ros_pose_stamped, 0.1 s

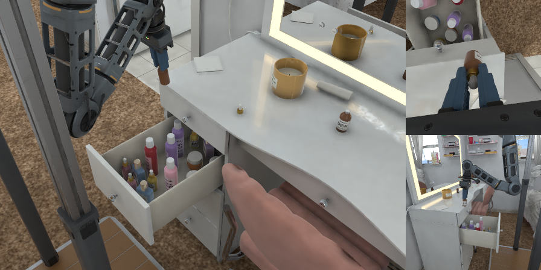R 567 109 407, 14 0 -99, 0 100 0, 18. Camera -60 -716 1097, 51 52 -69, 72 -69 2
pose: {position: {x: 0.5674, y: 0.1088, z: 0.4073}, orientation: {x: -0.001, y: 0.997, z: -0.001, w: 0.072}}
gripper: {position: 0.0181}

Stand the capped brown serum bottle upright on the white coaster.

pose: {position: {x: 0.5865, y: 0.1102, z: 0.4088}, orientation: {x: -0.001, y: 0.997, z: -0.001, w: 0.074}}
gripper: {position: 0.0136}
